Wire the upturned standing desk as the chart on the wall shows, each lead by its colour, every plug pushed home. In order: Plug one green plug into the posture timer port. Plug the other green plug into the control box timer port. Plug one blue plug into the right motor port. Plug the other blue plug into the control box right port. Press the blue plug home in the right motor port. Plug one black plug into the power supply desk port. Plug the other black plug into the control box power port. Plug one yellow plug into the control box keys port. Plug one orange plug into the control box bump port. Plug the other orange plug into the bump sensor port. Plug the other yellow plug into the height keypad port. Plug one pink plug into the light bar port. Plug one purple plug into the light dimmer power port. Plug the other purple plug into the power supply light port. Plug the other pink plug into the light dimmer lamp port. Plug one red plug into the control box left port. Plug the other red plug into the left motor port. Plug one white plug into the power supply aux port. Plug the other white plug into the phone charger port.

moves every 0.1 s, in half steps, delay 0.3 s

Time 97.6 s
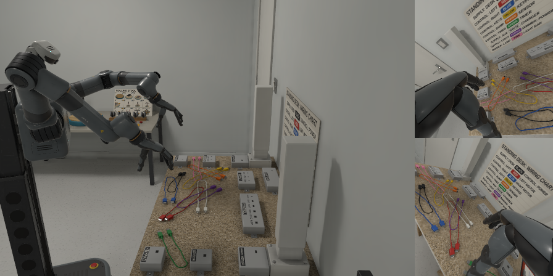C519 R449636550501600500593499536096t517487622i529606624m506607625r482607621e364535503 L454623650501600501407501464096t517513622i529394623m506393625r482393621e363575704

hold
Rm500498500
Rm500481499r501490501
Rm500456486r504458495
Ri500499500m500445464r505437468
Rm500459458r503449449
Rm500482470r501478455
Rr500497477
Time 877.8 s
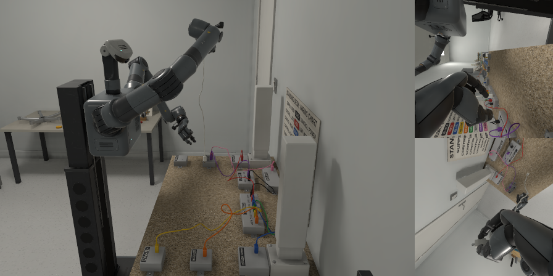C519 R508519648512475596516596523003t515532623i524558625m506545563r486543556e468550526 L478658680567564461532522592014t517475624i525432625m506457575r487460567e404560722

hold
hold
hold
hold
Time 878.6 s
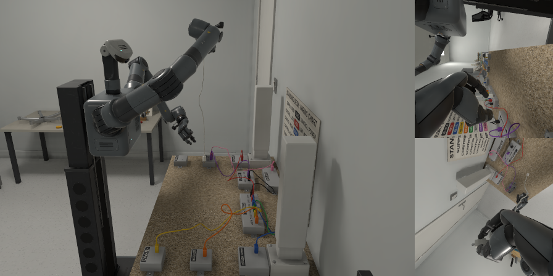C519 R508519648512475596516596523003t515532623i524558625m506545563r486543556e468550526 L478658680567564461532522592014t517475624i525432625m506457575r487460567e404560722

hold
hold
hold
hold
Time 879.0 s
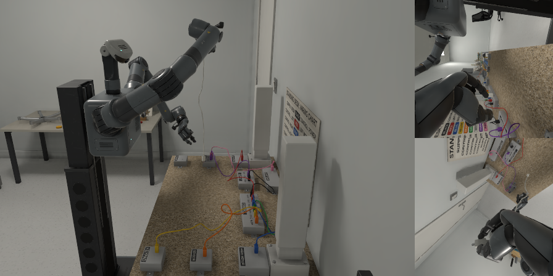C519 R508519648512475596516596523003t515532623i524558625m506545563r486543556e468550526 L478658680567564461532522592014t517475624i525432625m506457575r487460567e404560722

hold
hold
hold
hold
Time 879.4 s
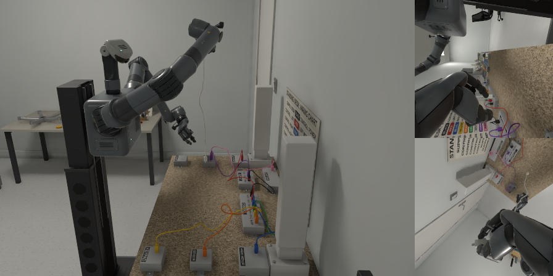C519 R508519648512475596516596523003t515532623i524558625m506545563r486543556e468550526 L478658680567564461532522592014t517475624i525432625m506457575r487460567e404560722

hold
hold
hold
hold
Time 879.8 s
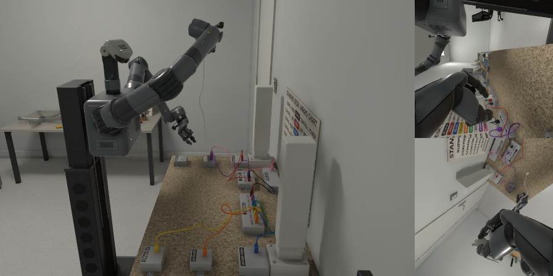C519 R508519648512475596516596523003t515532623i524558625m506545563r486543556e468550526 L478658680567564461532522592014t517475624i525432625m506457575r487460567e404560722

hold
hold
hold
hold
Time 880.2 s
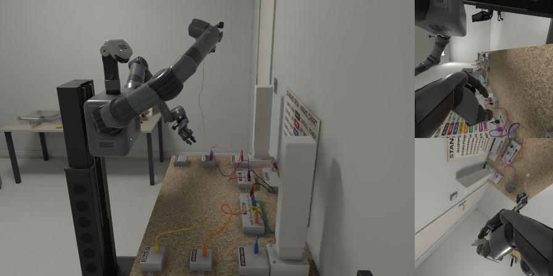C519 R508519648512475596516596523003t515532623i524558625m506545563r486543556e468550526 L478658680567564461532522592014t517475624i525432625m506457575r487460567e404560722

hold
hold
hold
hold
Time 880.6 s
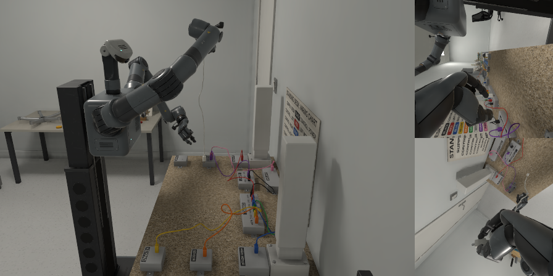C519 R508519648512475596516596523003t515532623i524558625m506545563r486543556e468550526 L478658680567564461532522592014t517475624i525432625m506457575r487460567e404560722

L502502495500504500500t500501500i500499500
L506504489500510500500
L511506483500516500500
L515510477500518500500
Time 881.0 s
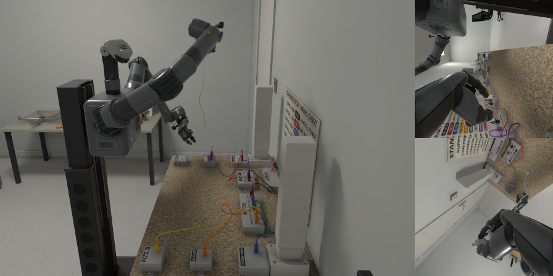C519 R508519648512475596516596523003t515532623i524558625m506545563r486543556e468550526 L478658680567564461532522592014t517475624i525432625m506457575r487460567e404560722

L518512474500522500500
L519510471500524500500
L519510471500526500500
L519512471500526500500
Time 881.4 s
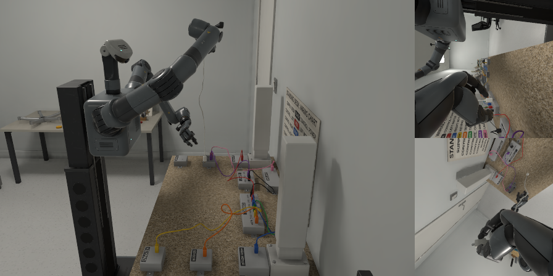C519 R508519648512475596516596523003t515532623i524558625m506545563r486543556e468550526 L480659676563563455541522588016t517476624i526431625m506457575r487460567e408564724

L519512471500526500500
L518512469500526500500
L520512469500526500500
L523512470500526500500
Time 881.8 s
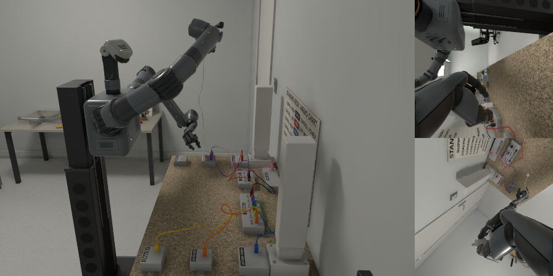C519 R508519648512475596516596523003t515532623i524558625m506545563r486543556e468550526 L483662670553563444557522579016t517476624i526431625m506457575r487460567e414574727

L523512470500526500500
L521510471500524500500
L519508471498522501500e546532491
L516508475499520498500
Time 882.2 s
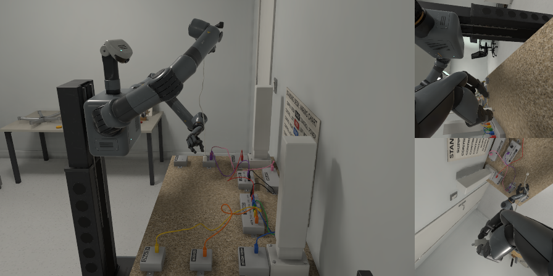C519 R508519648512475596516596523003t515532623i524558625m506545563r486543556e468550526 L487665664541563434572522566016t517476624i526431625m506457575r487460567e423584728

L514506480499516498500
L508506486500512500500
L503504492
hold
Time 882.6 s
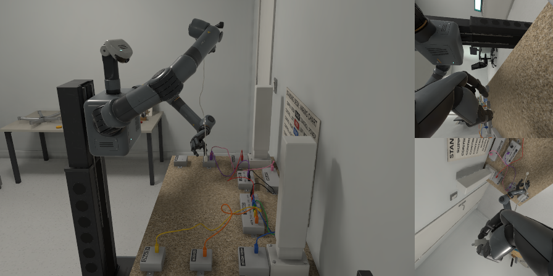C519 R509519648512475596516596523003t515532623i524558625m506545563r486543556e468550526 L492667657529562427583522552016t517476624i526431625m506457575r487460567e432592726

L500498500
hold
hold
hold
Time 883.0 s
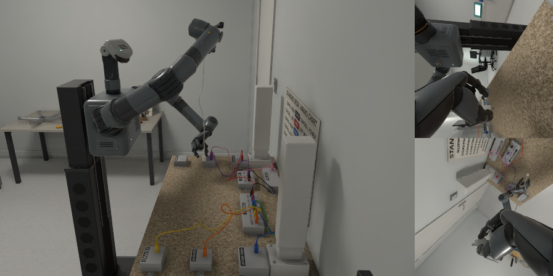C519 R509519648512475596516596523003t515532623i524558625m506545563r486543556e468550526 L492668656526562426585522548016t517476624i526431625m506457575r487460567e435595725

hold
hold
hold
hold
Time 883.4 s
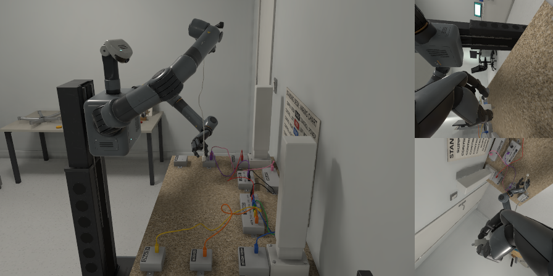C519 R509519648512475596516596523003t515532623i524558625m506545563r486543556e468550526 L493668656526562426585522548016t517476624i526431625m506457575r487460567e435594725

hold
hold
hold
hold
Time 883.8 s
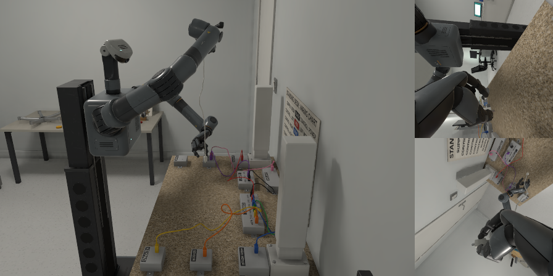C519 R508519648512475596516596523003t515532623i524558625m506545563r486543556e468550526 L492668656526562426585522549016t517476624i526431625m506457575r487460567e435594725

hold
hold
hold
hold
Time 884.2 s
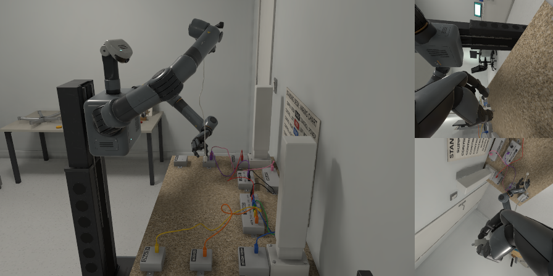C519 R509519648512475596516596523003t515532623i524558625m506545563r486543556e468550526 L492668656526562426585522549016t517476624i526431625m506457575r487460567e435594725

hold
hold
hold
hold
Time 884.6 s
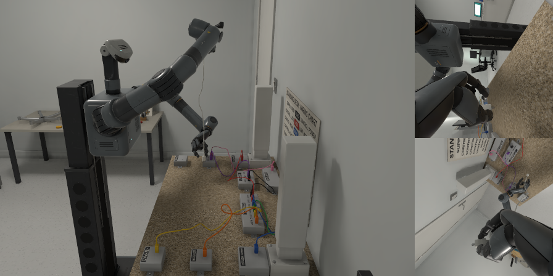C519 R509519648512475596516596523003t515532623i524558625m506545563r486543556e468550526 L492668656526562426585522549016t517476624i526431625m506457575r487460567e435594725

hold
hold
hold
hold
